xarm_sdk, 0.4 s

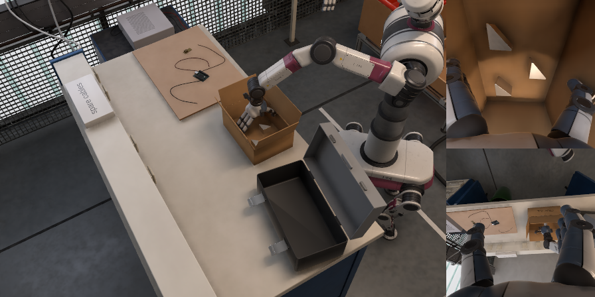R 459 -170 1336, 22 22 -95, -71 71 0, 126, tips 0 -75 145, 23 74 147, 0 74 147, -23 74 147. L 634 269 951, 0 -1 -100, -71 -70 1, 126, tips 0 89 133, 23 -97 133, 0 -97 134, -23 -97 134. Camera 310 1576 2525, 22 -57 -79, -96 -28 -7
right.set_servo_cartesian([459.3, -170.4, 1335.6, 179.8, 18.2, -135.1])
right.set_gripper_position(850)
right.move_thumb(0.0, -75.3, 145.1)
right.move_index(23.0, 73.7, 146.7)
right.move_middle(0.0, 73.7, 146.7)
right.move_ring(-23.0, 73.6, 146.7)
left.set_servo_cartesian([634.3, 268.6, 951.1, 179.4, -0.3, -45.4])
left.set_gripper_position(850)
left.move_thumb(0.0, 89.2, 133.1)
left.move_index(23.0, -97.3, 133.4)
left.move_middle(0.0, -97.0, 134.1)
left.move_ring(-23.0, -96.8, 134.3)

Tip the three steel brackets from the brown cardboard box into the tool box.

right.move_index(23.0, 73.6, 146.8)
left.set_servo_cartesian([634.9, 269.8, 957.0, 180.1, -0.2, -45.3])
left.move_thumb(0.0, 125.2, 93.7)
left.move_index(23.0, -116.1, 112.0)
left.move_middle(0.0, -118.0, 108.1)
left.move_ring(-23.0, -116.8, 110.3)
